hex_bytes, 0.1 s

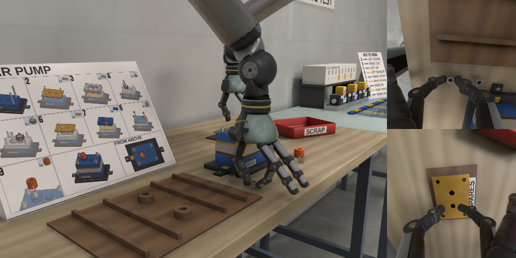R 136 217 1178, 0 100 -1, 74 0 -67, 24, tips 0 -22 145, 23 103 129, 0 20 147, -23 102 129. L 127 266 707, -1 100 0, -75 0 66, 13, tips 0 14 145, 23 -103 128, 0 -16 145, -23 -104 128. Base. Camera 287, 0 21 98, 100 1 0

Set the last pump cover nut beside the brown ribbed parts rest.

800800800800800800CE7800800800800800800800800800800800800800800800800800800D36800800800800800800800800800800800800800800800
